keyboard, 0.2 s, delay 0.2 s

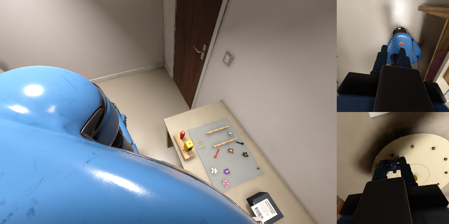R 648 847 -427, 0 100 0, -33 0 94, 32. L -306 743 336, 0 100 0, 99 0 15, 26. Base. Camera 930, 0 85 52, 100 0 0

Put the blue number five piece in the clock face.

R> a2 f5 s1 x2
